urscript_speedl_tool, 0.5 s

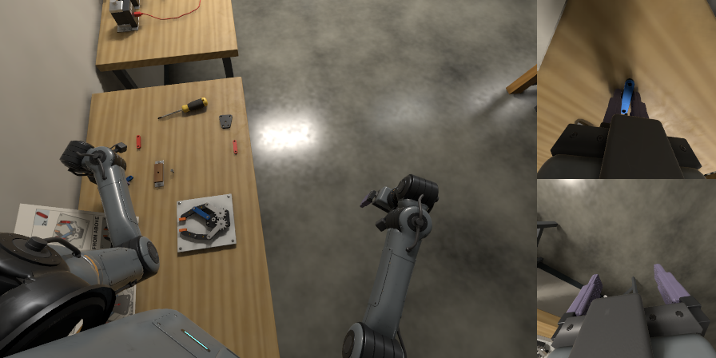R 348 766 171, 0 100 0, 85 0 -53, 94. L -514 821 291, 0 100 0, -63 0 78, 20. Base. Camera 835, 0 94 34, 100 0 0

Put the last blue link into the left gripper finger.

speedl(in_tool([0.000, 0.000, 0.000, 0.00, 0.00, 0.00]), a=5) # right
rq_move(0) # right
speedl(in_tool([-0.001, -0.005, -0.031, 0.00, 0.00, 0.00]), a=5) # left
rq_move(236) # left
set_base([0.000, 0.000, 0.000])
